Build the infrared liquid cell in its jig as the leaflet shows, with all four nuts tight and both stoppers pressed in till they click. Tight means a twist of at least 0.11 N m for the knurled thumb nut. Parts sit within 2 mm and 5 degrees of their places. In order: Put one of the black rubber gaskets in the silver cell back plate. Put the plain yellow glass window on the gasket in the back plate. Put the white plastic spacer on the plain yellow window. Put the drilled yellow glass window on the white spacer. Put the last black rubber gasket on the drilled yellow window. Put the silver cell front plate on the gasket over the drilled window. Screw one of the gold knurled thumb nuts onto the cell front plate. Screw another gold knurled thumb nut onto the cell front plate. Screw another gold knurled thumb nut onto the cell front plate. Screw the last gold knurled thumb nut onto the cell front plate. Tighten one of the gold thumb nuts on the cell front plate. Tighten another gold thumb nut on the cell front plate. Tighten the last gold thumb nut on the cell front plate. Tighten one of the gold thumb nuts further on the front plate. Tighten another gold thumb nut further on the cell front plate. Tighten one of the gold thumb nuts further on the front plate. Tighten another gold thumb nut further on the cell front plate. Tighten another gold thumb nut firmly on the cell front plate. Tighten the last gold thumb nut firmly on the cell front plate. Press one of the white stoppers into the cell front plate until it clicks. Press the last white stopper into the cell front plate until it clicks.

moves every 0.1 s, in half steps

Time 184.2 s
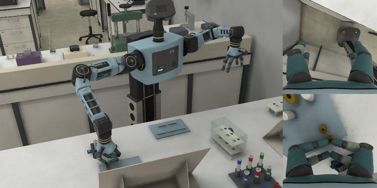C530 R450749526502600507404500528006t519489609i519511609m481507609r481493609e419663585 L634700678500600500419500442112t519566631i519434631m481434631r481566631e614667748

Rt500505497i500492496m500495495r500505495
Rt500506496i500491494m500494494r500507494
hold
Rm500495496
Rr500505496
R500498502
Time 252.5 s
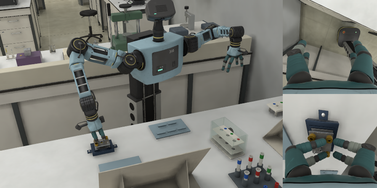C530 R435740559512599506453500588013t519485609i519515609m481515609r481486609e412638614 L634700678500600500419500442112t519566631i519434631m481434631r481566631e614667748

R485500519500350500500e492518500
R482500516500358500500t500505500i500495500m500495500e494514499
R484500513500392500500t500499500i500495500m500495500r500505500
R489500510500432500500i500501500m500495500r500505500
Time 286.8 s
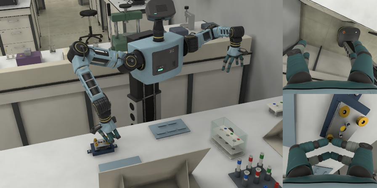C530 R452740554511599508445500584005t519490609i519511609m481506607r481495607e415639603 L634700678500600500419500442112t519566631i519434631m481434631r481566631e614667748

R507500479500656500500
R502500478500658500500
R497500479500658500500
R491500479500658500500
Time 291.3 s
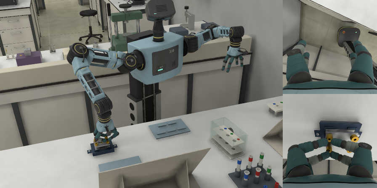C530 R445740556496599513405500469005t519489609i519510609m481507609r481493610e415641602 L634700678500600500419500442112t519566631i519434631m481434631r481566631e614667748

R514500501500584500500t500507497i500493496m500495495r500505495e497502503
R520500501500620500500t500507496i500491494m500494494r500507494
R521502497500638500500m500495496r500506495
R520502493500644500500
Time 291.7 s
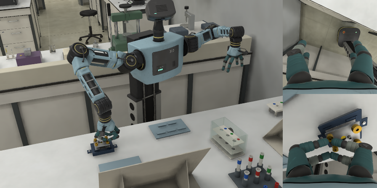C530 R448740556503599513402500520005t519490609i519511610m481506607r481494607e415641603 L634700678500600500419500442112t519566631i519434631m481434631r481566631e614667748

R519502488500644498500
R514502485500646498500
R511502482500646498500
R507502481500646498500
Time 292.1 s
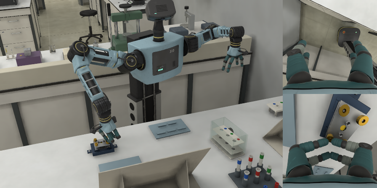C530 R452740554512599507446501584005t519490609i519511609m481506607r481494607e416639603 L634700678500600500419500442112t519566631i519434631m481434631r481566631e614667748

R503502478500646498500e510480501
R497502479500646498500
R493502480500646498500
R488502483500646498500
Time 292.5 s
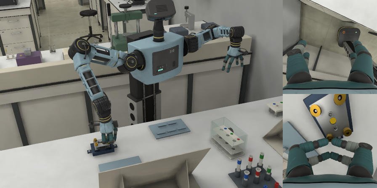C530 R453740550513599496522501598005t519490609i519511609m481506607r481494607e418635603 L634700678500600500419500442112t519566631i519434631m481434631r481566631e614667748

R484502483500646498500
R480502489500646498500
R477502492500646498500e543460476
R476502496500646500500e549460471
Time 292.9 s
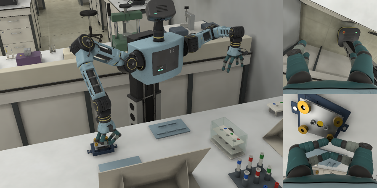C530 R450740546507599488585500552005t519490609i519511609m481506607r481494607e423629600 L634700678500600500419500442112t519566631i519434631m481434631r481566631e614667748

R475502502500646500500e556460467
R474502506500646500500
R477502511500640500500t500505497i500493495m500496497r500504497
R483502512500608500500t500502499i500498498m500499499r500501499
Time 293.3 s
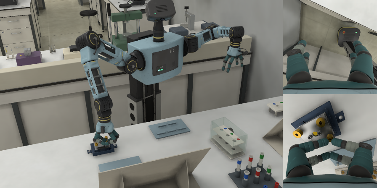C530 R446740546497599487597500476005t519490609i519511609m481506607r481494607e432623595 L634700678500600500419500442112t519566631i519434631m481434631r481566631e614667748

R489502510500570500500t500499500i500501500m500501500r500499500
Rt500496500i500503500m500503500r500497500
R497500505t500494500i500505500m500505500r500495500
hold
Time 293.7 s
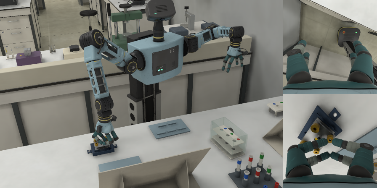C530 R445740547493599488585500448010t519487609i519513609m481509607r481492608e436621592 L634700678500600500419500442112t519566631i519434631m481434631r481566631e614667748

Rt500498500m500504500r500496500
Ri500501500m500504501r500496501
R500500502r500496501
Ri500499500
R501494502500492500500m500502501
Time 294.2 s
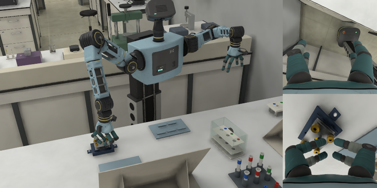C530 R444740547493599488585500448015t519485609i519516609m481514608r481486608e436621592 L634700678500600500419500442112t519566631i519434631m481434631r481566631e614667748

R502490500500478500500
R507490498502450499500
R511496497502420499500
R517500498504390499500
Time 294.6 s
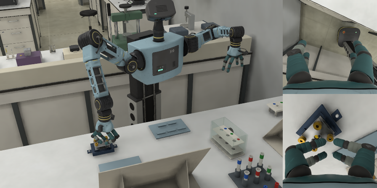C530 R446739547496599488595500467014t519485609i519515609m481515609r481485609e433622595 L634700678500600500419500442112t519566631i519434631m481434631r481566631e614667748

R520500501506370500500
R521500505508360502500
R523500508508354502500
R520502511505354503500
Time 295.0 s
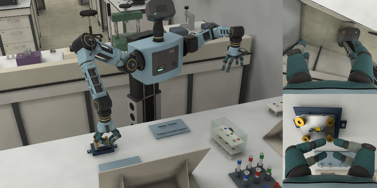C530 R449739547503600492592500539014t519485609i519515609m481515609r481485609e425628598 L634700678500600500419500442112t519566631i519434631m481434631r481566631e614667748

R519502515505354505500
R514502518505366505500
R510502519503382505500
R504504516501412504500
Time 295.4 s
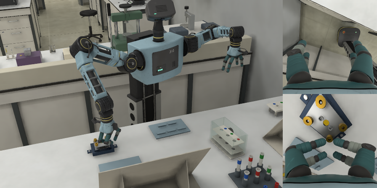C530 R452739549505600498541500591014t519485609i519515609m481515609r481485609e421632599 L634700678500600500419500442112t519566631i519434631m481434631r481566631e614667748

R503508511501440502500
R500508506500468502500
hold
R500502502
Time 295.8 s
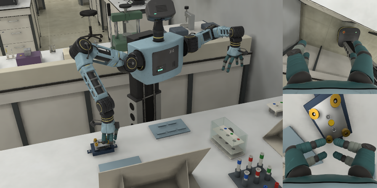C530 R452740551504600499516501599014t519485609i519515609m481515609r481485609e420634599 L634700678500600500419500442112t519566631i519434631m481434631r481566631e614667748

hold
hold
hold
R500500500502500500500
R498500500502502500500t500505500i500495500m500495500r500505500
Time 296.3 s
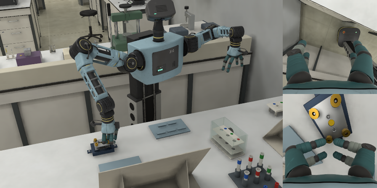C530 R452741551504600499516500599014t519485609i519515609m481515609r481485609e420634599 L634700678500600500419500442112t519566631i519434631m481434631r481566631e614667748

hold
Rt500505500i500495500
R500500502500502500500t500499500i500499500m500495501r500505501
Rm500495500r500505500
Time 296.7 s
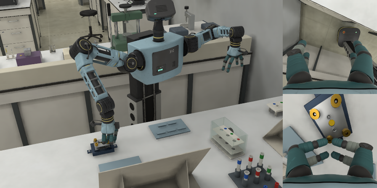C530 R452740550503600499517500599007t519488610i519512610m481509609r481491609e420634599 L634700678500600500419500442112t519566631i519434631m481434631r481566631e614667748

R500502502500504500500i500500499m500495500r500505500
R500502500500506500500t500502499i500498499m500499499r500501499
R499500498500518500500t500504498i500495497m500497497r500502497
R499500496500532500500
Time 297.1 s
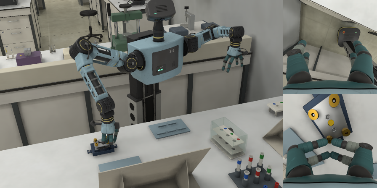C530 R452741550503600499522500598006t519489609i519510608m481507608r481493608e421634598 L634700678500600500419500442112t519566631i519434631m481434631r481566631e614667748

R497500495500542500500r500503497e499502498
R498500493500548500500t500504498i500495497m500497498r500503498
R496500493500550500500m500497498r500504498
R496500493500550500500i500494496m500496497r500504497
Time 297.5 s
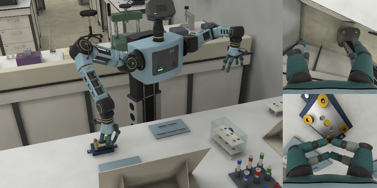C530 R451741549503600499546500589006t519489609i519511609m481506608r481494608e421634598 L634700678500600500419500442112t519566631i519434631m481434631r481566631e614667748

R495500495500550500500t500505497i500493496m500495497r500505497
R495500495500548500500
R495500497500540500500i500492495m500494496r500506496
R500500502500496500500t500506496i500491494m500494495
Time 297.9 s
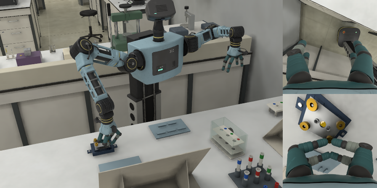C530 R451741548502600498566500575006t519489609i519511609m481506608r481494607e421633597 L634700678500600500419500442112t519566631i519434631m481434631r481566631e614667748

hold
Rt500507496i500490493m500493495r500507495
hold
Rt500508495i500489492m500492494r500508494
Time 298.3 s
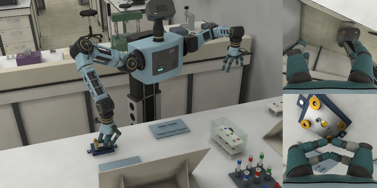C530 R451740548502600499559500580006t519489609i519511609m481506607r481495607e421633597 L634700678500600500419500442112t519566631i519434631m481434631r481566631e614667748

Rt500506496i500491494m500493495r500507495
Rt500502498i500496497m500497498r500502498
Rt500499500i500501500m500501500r500499500
R500500502500498500500t500497500i500503500m500503500r500497500
Rt500495500i500505500m500505500r500496500
R500492502500494500500i500504500
R497486503500490500500t500499500m500506500r500494500
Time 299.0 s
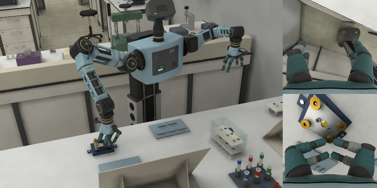C530 R451740549502600499558500582014t519484609i519515609m481510608r481490608e421633597 L634700678500600500419500442112t519566631i519434631m481434631r481566631e614667748

R491484510498466500500m500505501r500495501
R483490516500440500500
R473494526500410500500r500497501
R465498530500390500500
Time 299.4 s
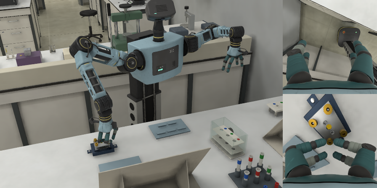C530 R448738551503600499527500596014t519485609i519515609m481514609r481486608e420632600 L634700678500600500419500442112t519566631i519434631m481434631r481566631e614667748

R458500537500376498500
R453500538500370498500
R449500537500368500500
R448498534500370500500
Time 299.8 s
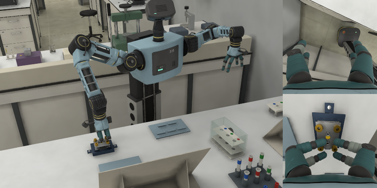C530 R441739557503600501459500591014t519485609i519515609m481515609r481485609e418632607 L634700678500600500419500442112t519566631i519434631m481434631r481566631e614667748

R449498530500380500500
R454500526500396500500e484508537
R466508518500426500500
R479516511500456500500
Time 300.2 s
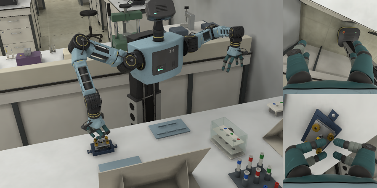C530 R434739560502600503418500557014t519485609i519515609m481515609r481485609e416633613 L634700678500600500419500442112t519566631i519434631m481434631r481566631e614667748

hold
R498510501500492500500
hold
hold
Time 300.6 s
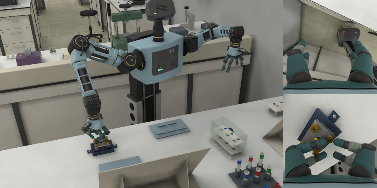C530 R434741561502600503415500552014t519485609i519515609m481515609r481485609e415634612 L634700678500600500419500442112t519566631i519434631m481434631r481566631e614667748

R500500502
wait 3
R500498500500502500500t500504500i500496500m500496500r500504500
Rt500505500i500495500
Rm500495500r500505500
R498500501500502500500t500499500i500495500m500495500r500505500
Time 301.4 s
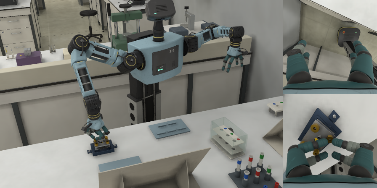C530 R434740561502600503415500553006t519489609i519511609m481511609r481488609e415634612 L634700678500600500419500442112t519566631i519434631m481434631r481566631e614667748

R498500501500504500500i500498500m500496500r500505500
Ri500501500m500495500r500505500
R500500500500504500500m500496500r500505500
R502500499500516500500t500503499i500496498m500498498r500502498
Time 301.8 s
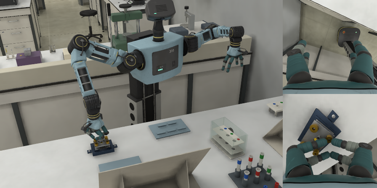C530 R434740561502600503416500555008t519487609i519511609m481507609r481493609e415634612 L634700678500600500419500442112t519566631i519434631m481434631r481566631e614667748

R505500497500530500500t500506497i500491495m500494495r500506495
R505500495500542500500t500508495i500488492m500491492r500509492
R505500495500548500500
R505500495500550500500i500488492
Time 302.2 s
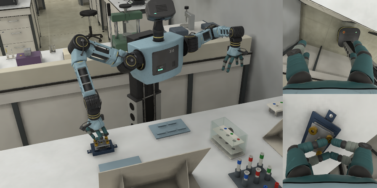C530 R434740560502600502428500569006t519488609i519510609m481505607r481495608e416633611 L634700678500600500419500442112t519566631i519434631m481434631r481566631e614667748

R505500495500550500500
R504500493500550500500
R504500493500550500500
R504500493500550500500
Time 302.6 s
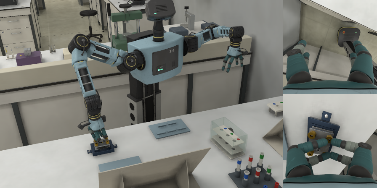C530 R435740559503600502450500586005t519488609i519510609m481505607r481495608e417632610 L634700678500600500419500442112t519566631i519434631m481434631r481566631e614667748

R502502492500550500500
R502502492500550500500
R502500492500550500500
R500500492500550500500
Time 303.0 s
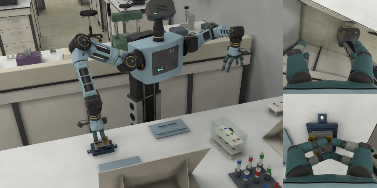C530 R436740558503600501475500597005t519488609i519510609m481505607r481495608e418631608 L634700678500600500419500442112t519566631i519434631m481434631r481566631e614667748

R500500492500550500500
R500500492498550500500
R498500491498548500500e501500496
R500500494500536500500
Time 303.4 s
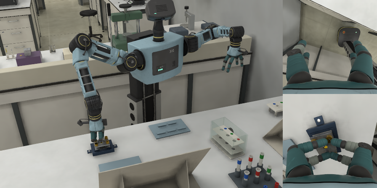C530 R436740557503600500503500600005t519488609i519509609m481505607r481495608e419630607 L634700678500600500419500442112t519566631i519434631m481434631r481566631e614667748

hold
hold
hold
hold
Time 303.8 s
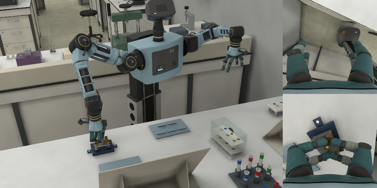C530 R436740556503600500512500599005t519488609i519510609m481505607r481495608e418631607 L634700678500600500419500442112t519566631i519434631m481434631r481566631e614667748

hold
Rt500504497i500493495m500495496r500504496
Rt500501500i500499500m500499500r500501500
Rt500498500i500502500m500502500r500498500
Rt500496500i500504500m500504500r500496500
R499494496t500495500i500505500m500504499
R503486488t500499500m500506500r500494500
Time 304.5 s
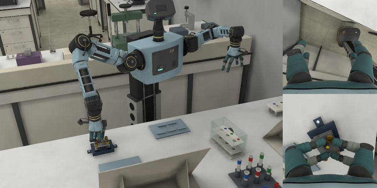C530 R436740556503600500512500599013t519484609i519513609m481509608r481491608e418631607 L634700678500600500419500442112t519566631i519434631m481434631r481566631e614667748

R508486467m500506501r500494501
R513492448498500500500t500501500
R513504450
R509514463
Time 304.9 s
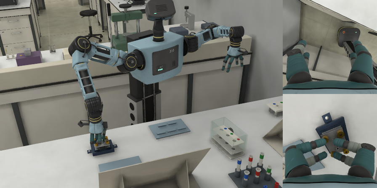C530 R438739549503600500511500599013t519485609i519515609m481514608r481486609e418633604 L634700678500600500419500442112t519566631i519434631m481434631r481566631e614667748

hold
R502508492
hold
hold
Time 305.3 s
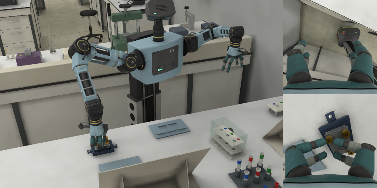C530 R438741547503600499512500599014t519485609i519515609m481514609r481485609e418635602 L634700678500600500419500442112t519566631i519434631m481434631r481566631e614667748

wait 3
R500500500500502498500t500505500i500495499m500496500r500505500
hold
Rt500505500i500495500m500496500
R500500502500502500500t500499500i500500501m500496500r500505500
